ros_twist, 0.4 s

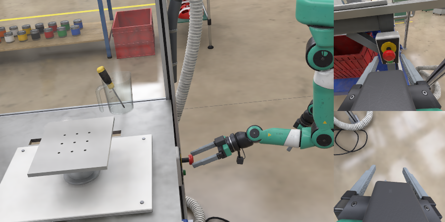R 193 -198 410, 39 0 -92, 0 -100 0, 80. L 391 382 650, 78 52 -35, 56 -83 0, 65. Base. Camera -296 1503 1609, 50 -71 -49, -84 -53 -10

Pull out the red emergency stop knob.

right_twist: {linear: {x: 0.000, y: 0.000, z: 0.000}, angular: {x: 0.00, y: 0.00, z: 0.00}}
right_gripper: {position: 0.080}
left_twist: {linear: {x: -0.120, y: -0.075, z: 0.059}, angular: {x: 0.00, y: 0.00, z: 0.00}}
left_gripper: {position: 0.077}
cmd_vel: {linear: {x: 0.000, y: 0.000}, angular: {z: 0.000}}
